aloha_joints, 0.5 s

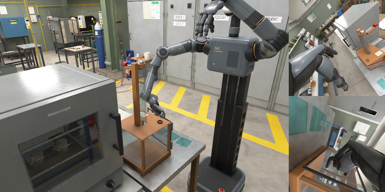R joints 69 54 -125 65 -120 -54 134, 599 -212 991, 88 30 -36, -32 95 1, 0, tips 17 41 122, 24 53 124, 6 51 123, -13 48 121. L joints 99 48 -40 93 73 -112 58, 569 82 1595, 0 0 -100, -100 0 0, 96, tips 17 13 122, 29 -106 124, 6 -107 125, -18 -107 121. Torso joints 880. Camera 1485 592 1725, -64 -65 -41, -70 71 -3
[1.733, 0.838, -0.699, 1.618, 1.280, -1.959, 1.018, 1.00, 0.017, 0.013, 0.122, 0.029, -0.106, 0.124, 0.006, -0.107, 0.125, -0.018, -0.107, 0.121, 1.204, 0.942, -2.189, 1.128, -2.101, -0.944, 2.338, 0.00, 0.017, 0.041, 0.122, 0.024, 0.053, 0.124, 0.006, 0.051, 0.123, -0.013, 0.048, 0.121, 0.880]

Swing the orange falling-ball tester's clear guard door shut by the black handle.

[1.734, 0.839, -0.697, 1.623, 1.282, -1.963, 1.021, 1.00, 0.017, 0.013, 0.122, 0.029, -0.106, 0.124, 0.006, -0.107, 0.125, -0.018, -0.107, 0.121, 1.195, 0.808, -2.221, 0.837, -2.239, -1.114, 2.538, 0.00, 0.018, 0.048, 0.120, 0.023, 0.045, 0.121, 0.006, 0.050, 0.123, -0.013, 0.049, 0.121, 0.880]
